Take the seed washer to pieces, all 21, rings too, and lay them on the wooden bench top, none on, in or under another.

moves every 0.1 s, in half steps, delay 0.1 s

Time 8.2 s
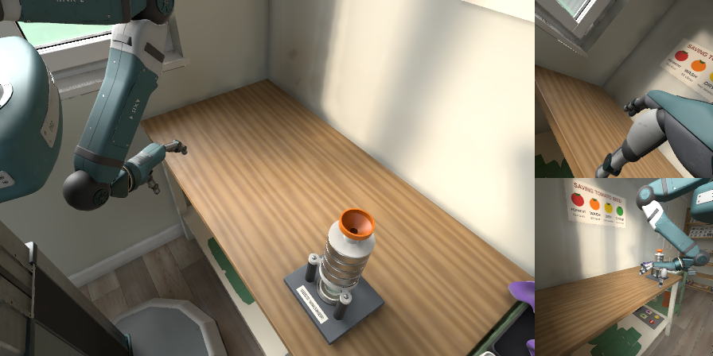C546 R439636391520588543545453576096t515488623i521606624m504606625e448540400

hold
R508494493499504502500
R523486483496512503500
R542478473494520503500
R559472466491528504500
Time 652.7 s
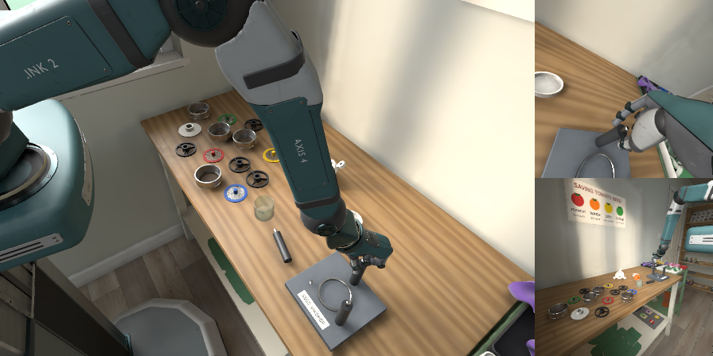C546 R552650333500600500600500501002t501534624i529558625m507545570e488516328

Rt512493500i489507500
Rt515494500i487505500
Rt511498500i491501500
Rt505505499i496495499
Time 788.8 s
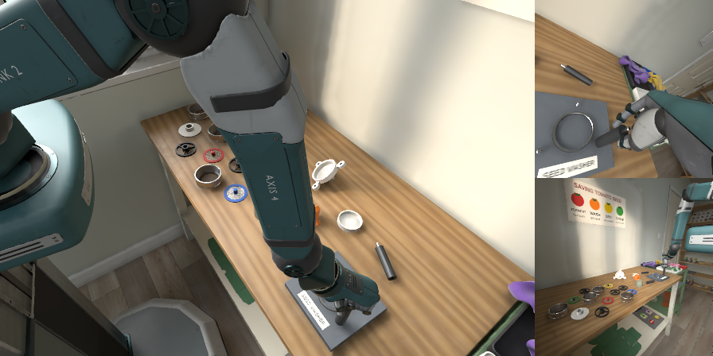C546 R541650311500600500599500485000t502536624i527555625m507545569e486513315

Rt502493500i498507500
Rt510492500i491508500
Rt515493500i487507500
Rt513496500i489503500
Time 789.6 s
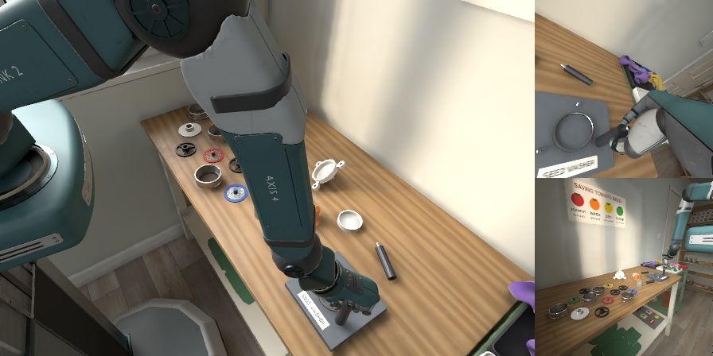C546 R541650311500600500599500485009t516529624i515562625m507545569e486513315

hold
Rt497509498i502490497
Rt497510498i503490497
Rt497511498i504490497
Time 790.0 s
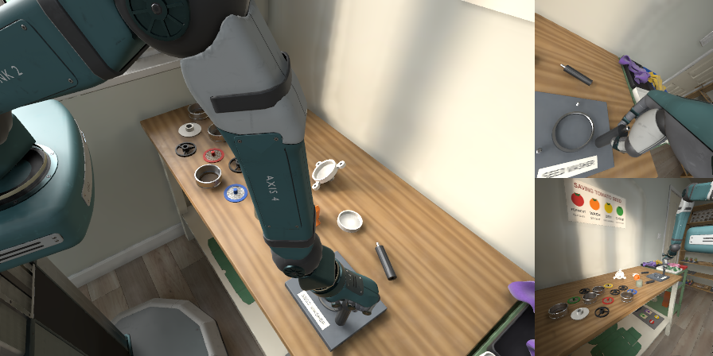C546 R541650311500600500599500485008t513530624i516561625m507545569e486513315

Rt497512498i504489497
Rt498513498i503489497
Ri502488497
Rt502512498
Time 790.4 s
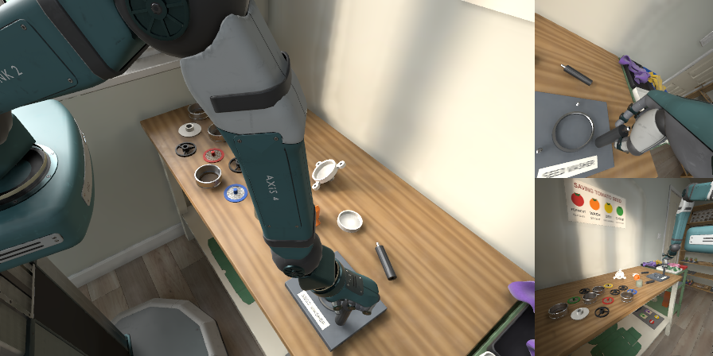C546 R541650311500600500599500485005t506532624i523559625m507545569e486513315

Rt498501500i503498500
Rt496498501i504501500
Rt496497500i504502499
Rt500496500i500505500
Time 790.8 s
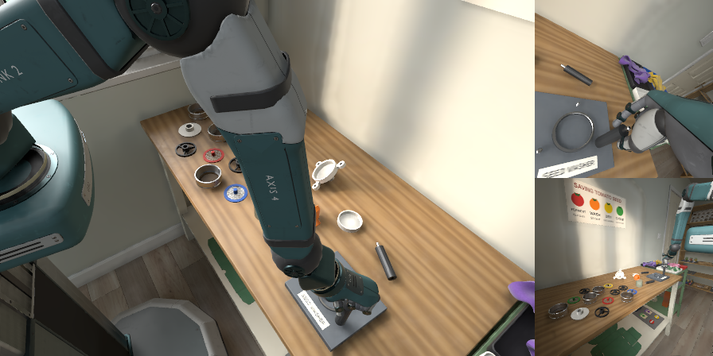C546 R541650311500600500599500485002t502533624i528557626m507545569e486513315

Rt507494500i494507500
Rt513493500i488507500
Rt514495500i488504500
Rt509500500i492499500
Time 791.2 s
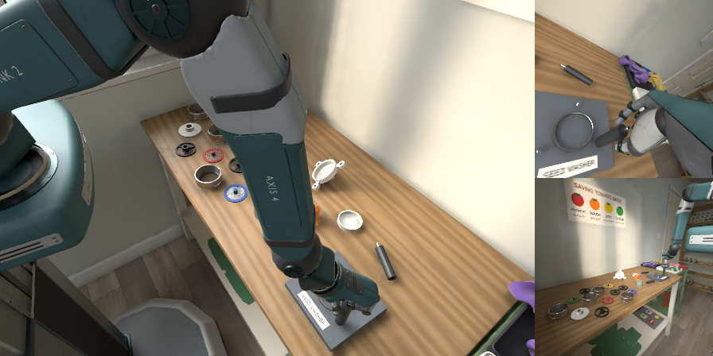C546 R541650311500600500599500485013t510527625i520565625m507545569e486513315

Rt504506499i497493499
Rt502511498i501489498
Rt499511498i502489498
hold
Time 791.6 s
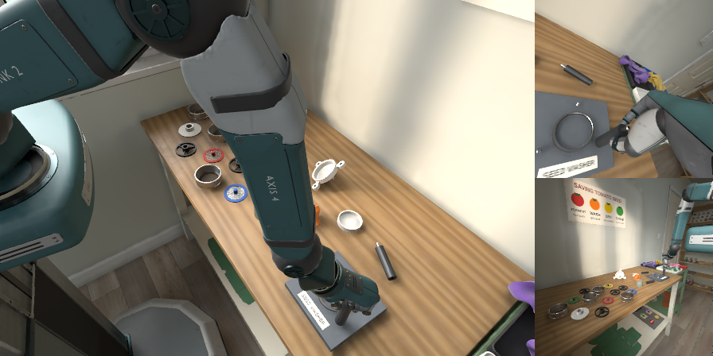C546 R541650311500600500599500485009t516529624i515562625m507545569e486513315

Rt498509498
hold
Rt499509498
Ri502490497
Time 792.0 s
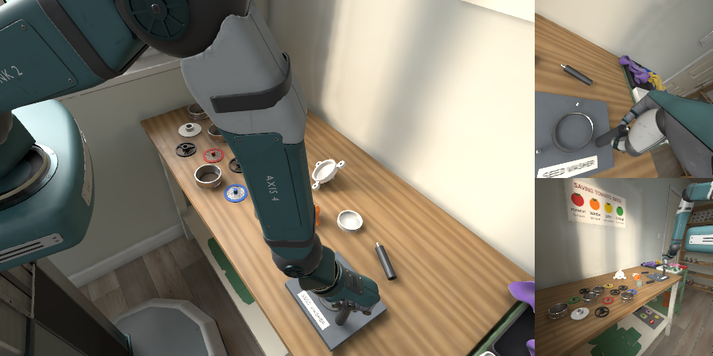C546 R541650311500600500599500485008t513530624i516561626m507545569e486513315

Rt499510498
Ri502490497
hold
Rt501500500i501500500
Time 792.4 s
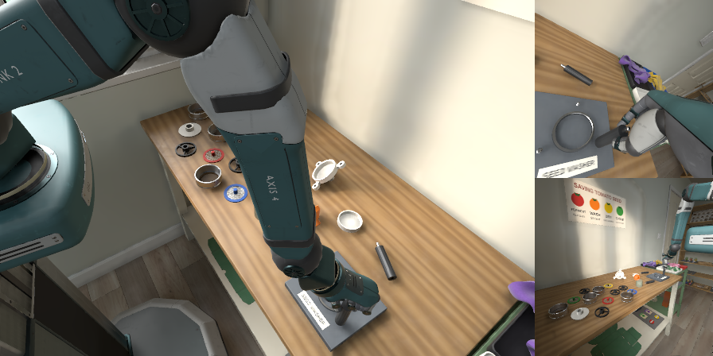C546 R541650311500600500599500485008t511530624i517561626m507545569e486513315

Rt500498500i501503500
Rt500495500i502505500
Ri501504499
Rt502497500i499502500
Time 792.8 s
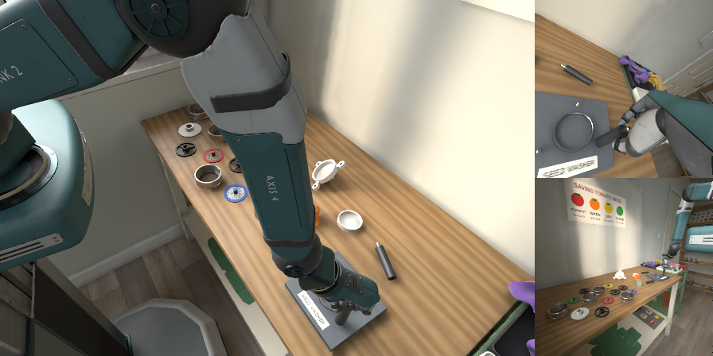C546 R541650311500600500599500485011t511528625i519564626m507545569e486513315

Rt504499500i496501500
Rt505500500
Rt504501500i498499500
Rt502505499i499495499
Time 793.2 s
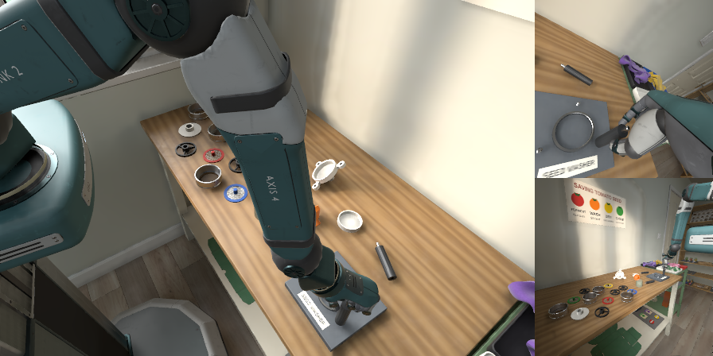C546 R541650311500600500599500485015t514525625i516566625m507545569e486513315

Rt501510498i501490498
Rt500512498i501488498
Rt498510498i502490498
hold
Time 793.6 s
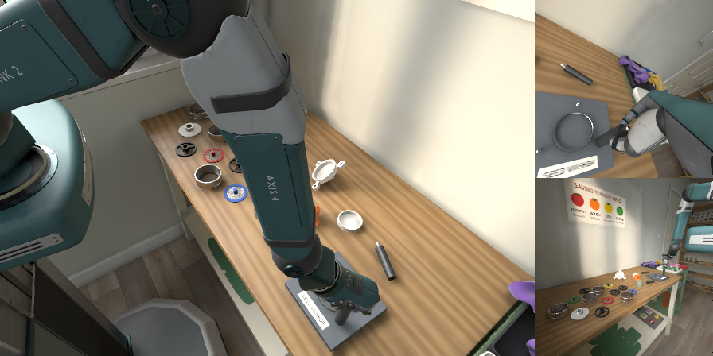C546 R541650311500600500599500485009t516529624i515562625m507545569e486513315

hold
hold
Rt500509498
hold
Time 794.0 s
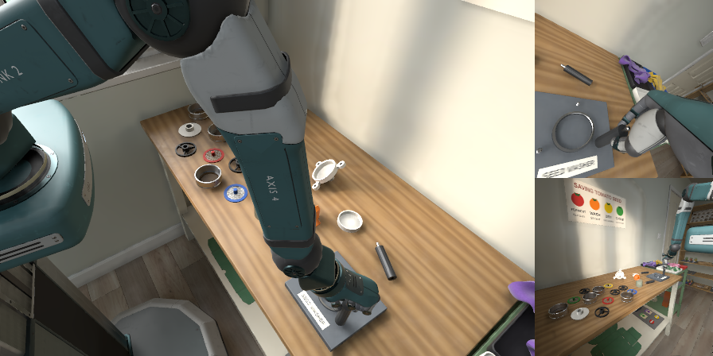C546 R541650311500600500599500485009t514529624i516562626m507545569e486513315

hold
hold
hold
Rt502508498i500492498
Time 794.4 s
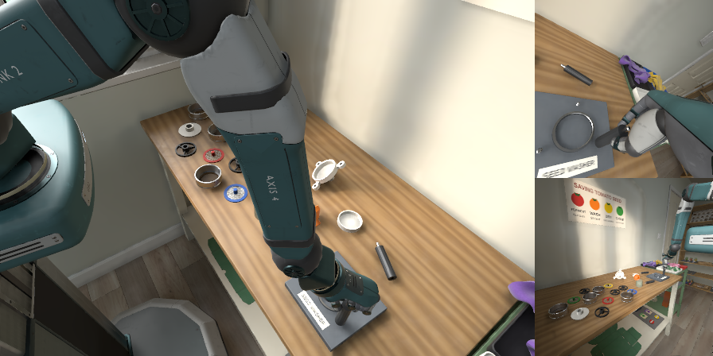C546 R541650311500600500599500485008t513530624i516562626m507545569e486513315

Rt502501499i499499499
Rt502496500i499504500
Rt501496500i500504500
hold
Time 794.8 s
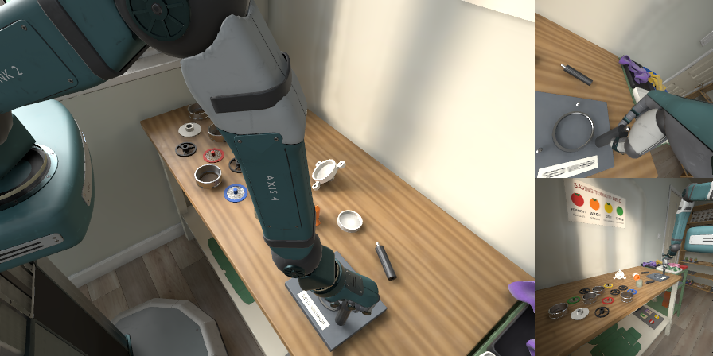C546 R541650311500600500599500485012t515527624i515564625m507545569e486513315

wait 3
Ri500501500m500500502
Rt500501500i499502500
Rm500500502
Rt500505500i500495500m500499504
hold
Rt500505500i500494500
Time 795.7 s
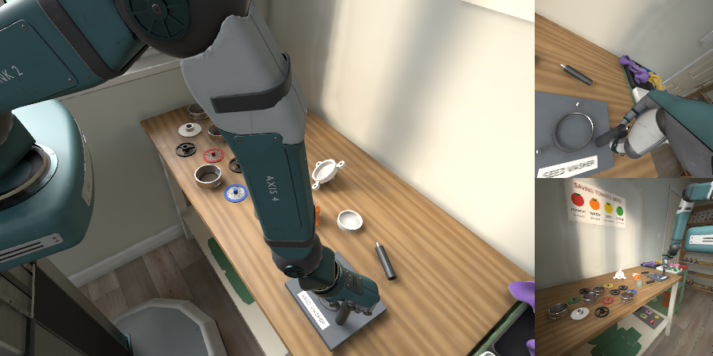C546 R541650311500600500599500485013t515527624i515567626m507544572e486513315

Rt501500500i500498500
Rt501504499i501495498m500500499
Rt501508498i502491497m500500497
Rt500510497
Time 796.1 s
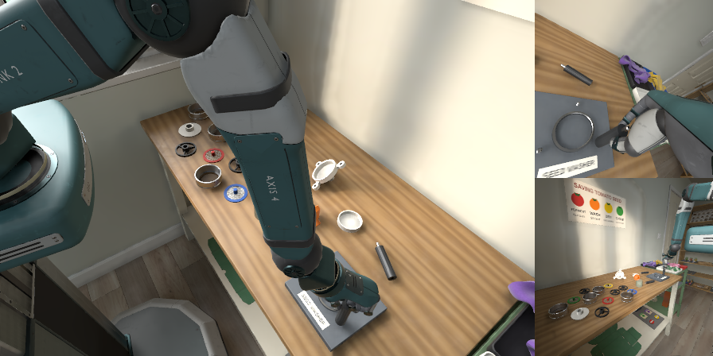C546 R541650311500600500599500485009t515529624i515562625m507544574e486513315

Ri501492498m500500497
Rm500500497
Rt501508498m500500497
Ri501491497m500500497
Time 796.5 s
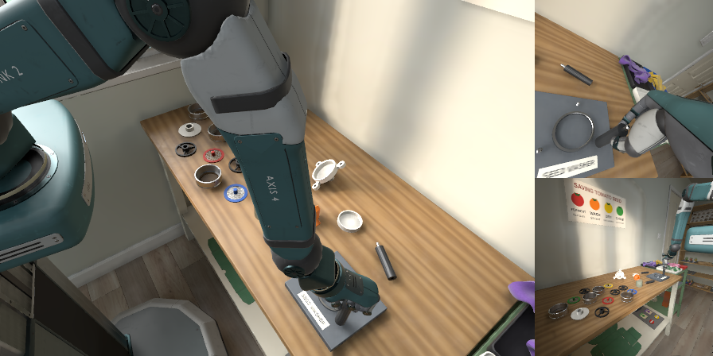C546 R541650311500600500599500485008t515530624i516562625m507544570e486513315

R500498500
R500494500m500500497
R500492500
R497490501m500500497
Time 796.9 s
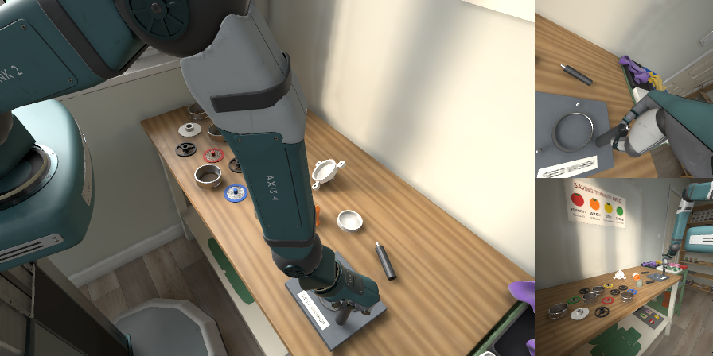C546 R541649311500600500599500485008t515530624i515562625m507544567e485513315

R497490501
R500490500m500501498
R502490501
R500488500
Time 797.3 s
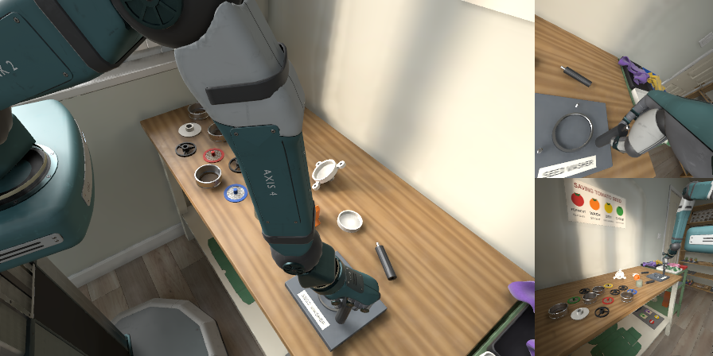C546 R541647311500600500599500485008t515530624i515562625m507544564e485511315

R500490500
hold
hold
R508500498
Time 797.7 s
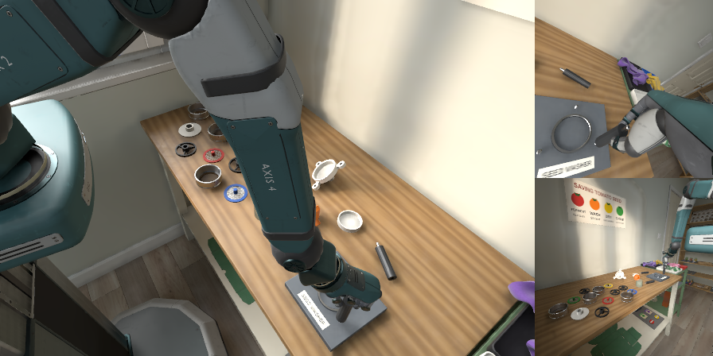C546 R541646311500600500599500485008t515530624i515562625m507545563e484509316

R519498494
R531496489
R537496486500502500500
R549496486
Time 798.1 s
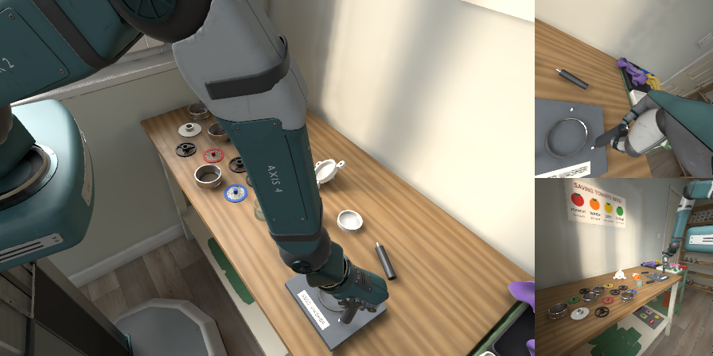C546 R544645310500600500599500485008t515530624i515562625m507545563e484510315

R559494484
R561494483
R562496486
R562496490
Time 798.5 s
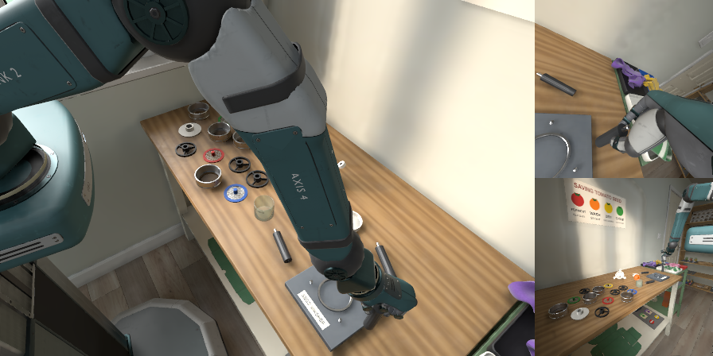C546 R555645306500600500599500484008t515530624i515562625m507545563e486514314

R562498495
R563500498
R561500501
R561500501501498498500
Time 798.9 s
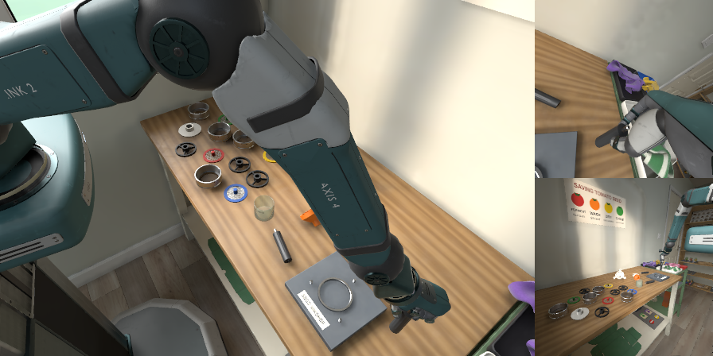C546 R569644305500600500599500484008t515530624i515562625m507545563e488520314

R561502501
R555514503
R546524502498498499500
R529532502
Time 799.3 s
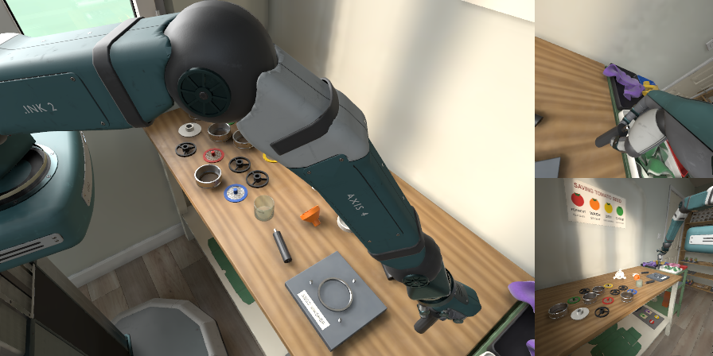C546 R581645305500600500599500485008t515530624i515562625m507545563e491530315

R512534502
R502530501501500498500
R499522502
hold
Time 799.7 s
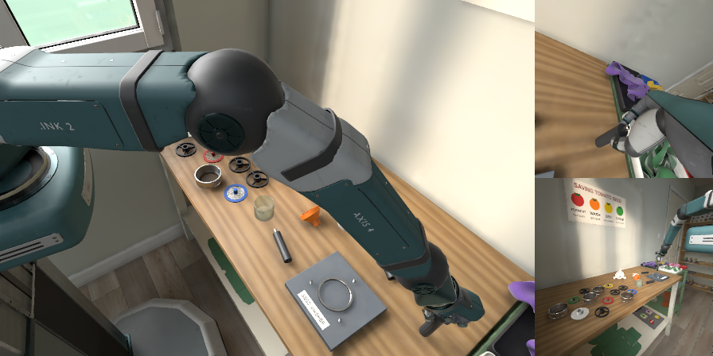C546 R585652306500600500599500486008t515530624i515562625m507545563e493538315

R500504500
hold
hold
hold
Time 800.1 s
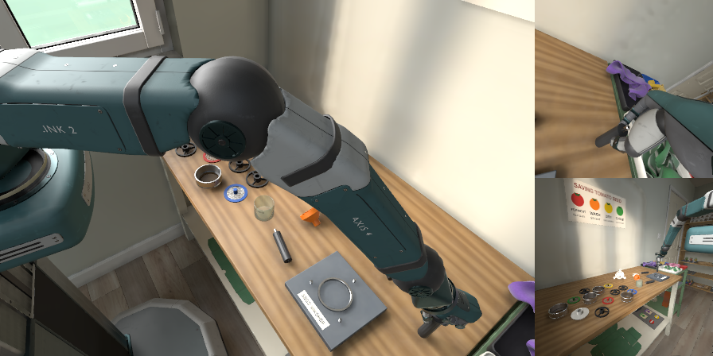C546 R585654306500600500599500486008t515530624i515562625m507545563e493540315

R500502500
R500506500
R498508499500500500500
R499506497t502509498i501492498m500500499
R498506499
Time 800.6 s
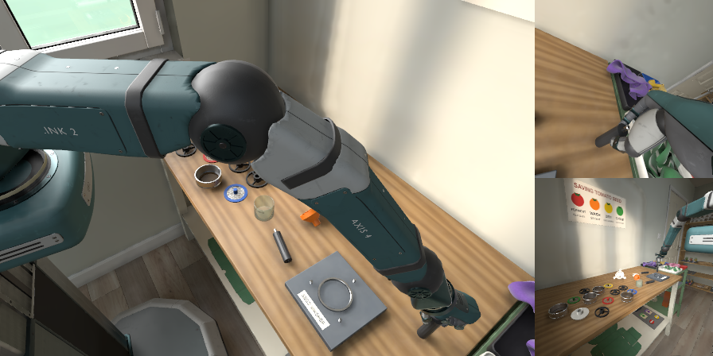C546 R585655306500600500599500486008t515530624i515562625m507545563e493541315

R500506500
R500508500
R500506500
R500498500
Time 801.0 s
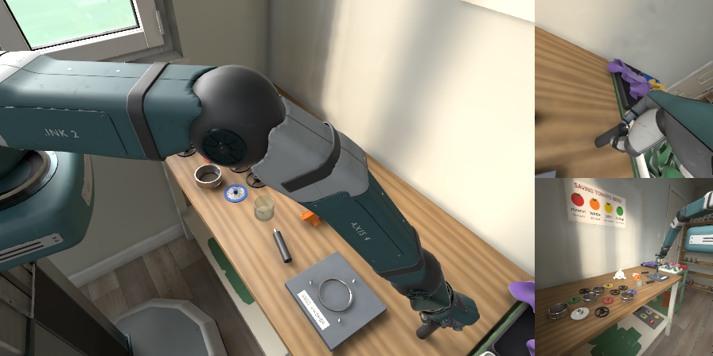C546 R585656305500600500599500486008t516530624i515562625m507545563e493542315

R500498500
R500500500
hold
hold
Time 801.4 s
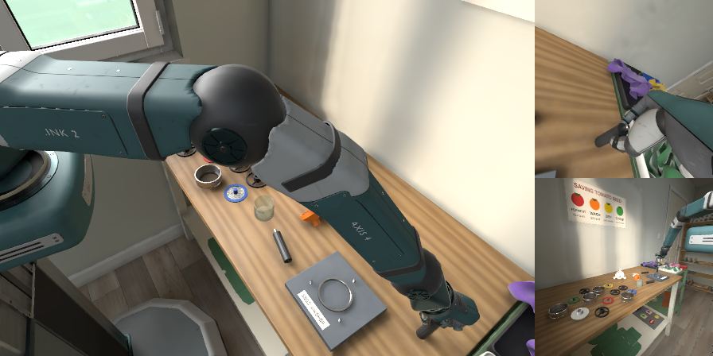C546 R585656305500600500599500486008t516530624i515562625m507545563e493542315

hold
R499500502
R499500506
R501500510500498500500
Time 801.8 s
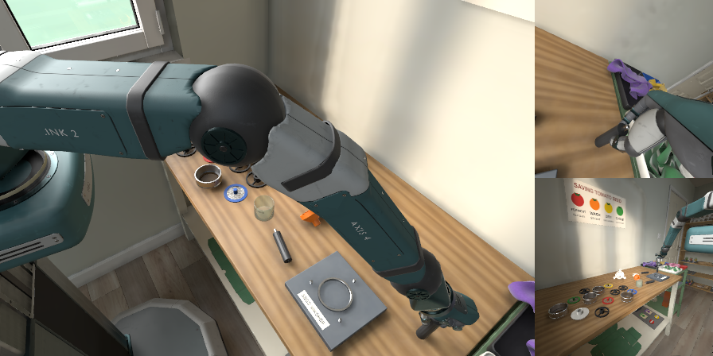C546 R584656306500600500599500486008t516530624i515562625m507545563e493541315

R502500513
R500500512500498500500
R500500513500498500500
R501500514t500508498
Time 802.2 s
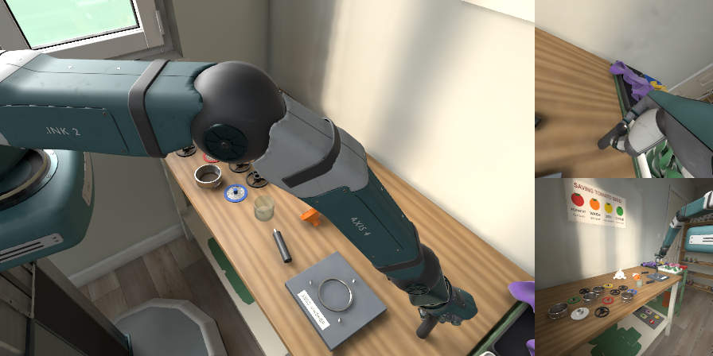C546 R585656308500600500599500487008t516530624i515562625m507545563e493541316

R501502514500498500500
R502502513
R500502512500498500500
R500502512
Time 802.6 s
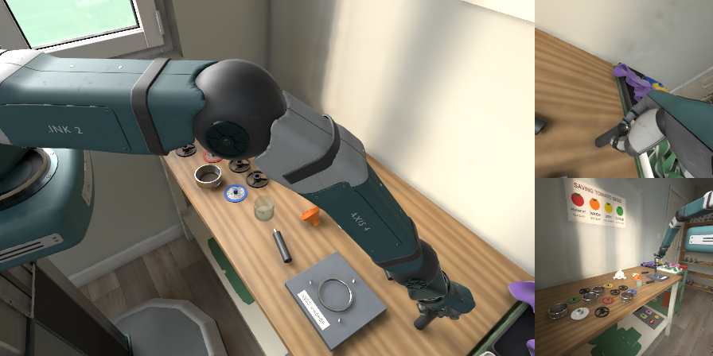C546 R585656311500600500599500489008t516530624i515562625m507545563e493541317

R500504513500498500500
R502506513
R500506512500498500500
R498502495500500500500
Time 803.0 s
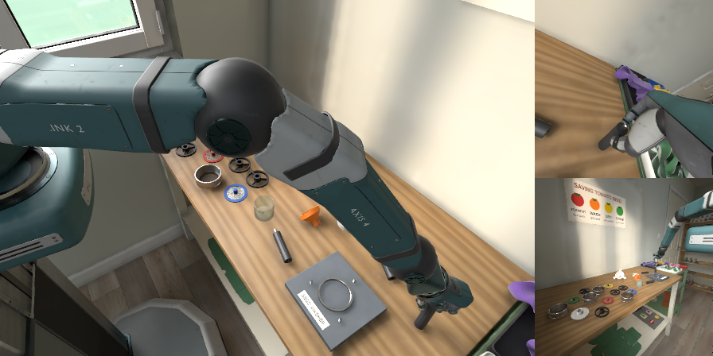C546 R585656313501600500599499490008t515530624i515562625m507545563e494542318

hold
hold
hold
hold
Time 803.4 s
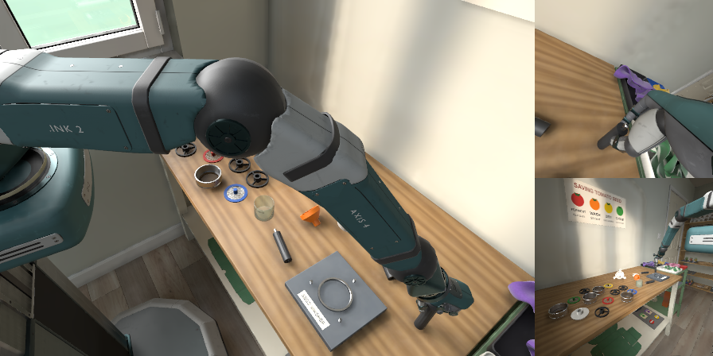C546 R585656312501600500599499490008t515530624i515562625m507545563e493541318

R500502500
R499504502
R501504507t500507498i501492498
R500502512499498502500i501493498
R500502513t500506498
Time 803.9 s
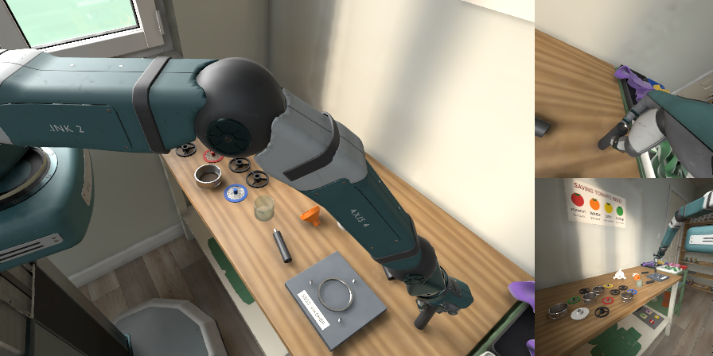C546 R585656313501600500599499490008t515530624i515562625m507545563e494541318

R500504512500498500500m500500501
R500504512500498500500t500506499
R500504513i501494499
R500504513
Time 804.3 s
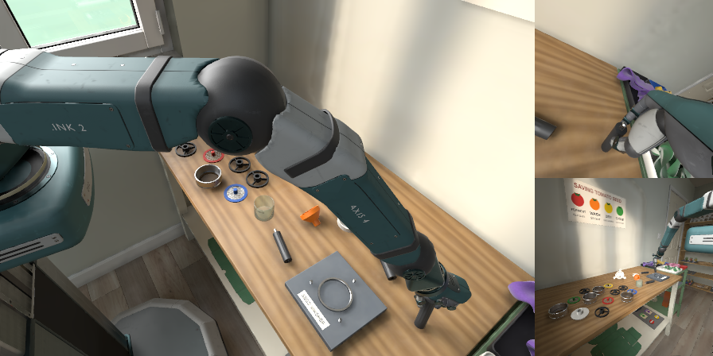C546 R585656315500600500600500492009t515530624i515562625m507545563e494542319

R500504512500498500500
R500504512
R502506513500498500500
R502506513
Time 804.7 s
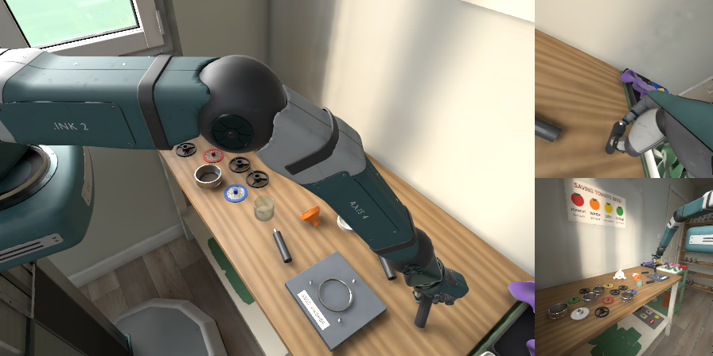C546 R585657318500600500600500493008t515530624i515562626m507545563e494542321

R500506512500498500500
R500506512
R500508512500498500500t500505499i501495499m499500501
R500508512
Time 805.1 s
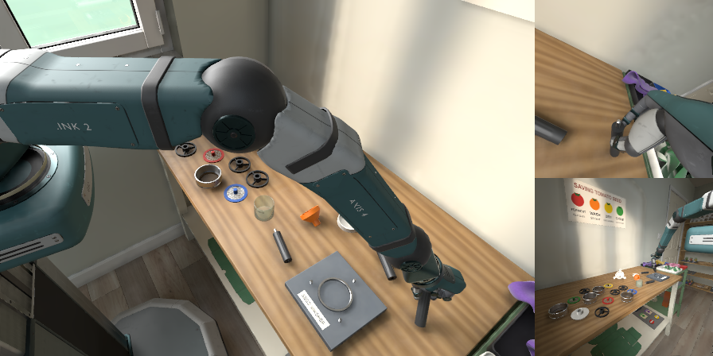C546 R586658320500600500600500494008t515530624i515562626m507545563e494543322

R500506512500498500500m500500502
R500504512500498500500i500495498
R501506510500498500500
R501506510
